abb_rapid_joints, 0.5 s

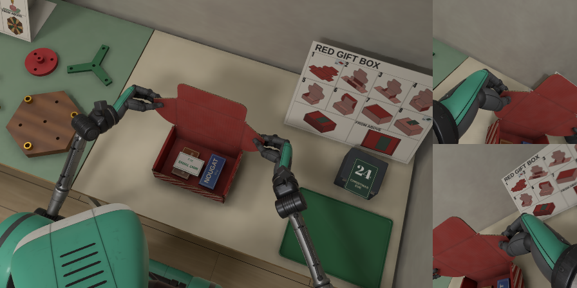R joints 42 76 -39 119 47 -19 109, 581 -195 183, 37 86 -35, 92 -40 -2, 0, tips 15 37 124, 21 50 125, 4 50 124, -12 50 121, -28 49 110. L joints 25 16 -2 120 40 -59 63, 590 115 184, 35 -87 -34, -93 -37 1, 0, tips 15 -39 124, 20 -52 125, 4 -52 126, -13 -52 122, -28 -49 110. Torso joints 181. Base. Camera 91 -219 1226, 38 12 -92, 34 -94 2
T_ROB_R: MoveAbsJ [42.3,76.2,-38.6,119.2,46.9,-18.7,108.6], vmax, fine, tool0;
T_ROB_R: g_MoveTo 0.0;
T_ROB_R: Set_thumb [15.3,36.8,124.3];
T_ROB_R: Set_index [21.3,49.7,125.4];
T_ROB_R: Set_middle [4.1,50.4,124.0];
T_ROB_R: Set_ring [-12.3,49.6,121.5];
T_ROB_R: Set_little [-27.9,49.3,109.6];
T_ROB_L: MoveAbsJ [24.8,16.0,-2.3,119.6,40.3,-58.6,63.2], vmax, fine, tool0;
T_ROB_L: g_MoveTo 0.0;
T_ROB_L: Set_thumb [15.2,-38.8,124.3];
T_ROB_L: Set_index [20.2,-51.9,125.2];
T_ROB_L: Set_middle [4.4,-51.6,125.9];
T_ROB_L: Set_ring [-13.1,-52.3,121.9];
T_ROB_L: Set_little [-28.0,-49.0,109.6];
Set_torso [181.0];
Set_base [0.0,0.0,0.0];

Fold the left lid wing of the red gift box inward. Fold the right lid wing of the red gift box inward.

T_ROB_R: MoveAbsJ [27.0,65.2,-24.9,133.1,9.4,-49.3,137.8], vmax, fine, tool0;
T_ROB_R: Set_thumb [16.2,56.7,116.3];
T_ROB_R: Set_index [19.6,36.9,120.8];
T_ROB_R: Set_middle [4.3,49.1,122.5];
T_ROB_R: Set_ring [-11.6,47.2,120.5];
T_ROB_R: Set_little [-26.9,48.4,108.6];
T_ROB_L: MoveAbsJ [18.3,9.0,-10.9,130.8,3.6,-61.4,85.8], vmax, fine, tool0;
T_ROB_L: Set_thumb [17.0,-58.7,116.2];
T_ROB_L: Set_index [19.8,-42.3,121.3];
T_ROB_L: Set_middle [4.8,-45.7,123.0];
T_ROB_L: Set_ring [-12.4,-48.5,120.2];
T_ROB_L: Set_little [-27.9,-48.9,109.7];
Set_base [0.0,0.1,0.0];
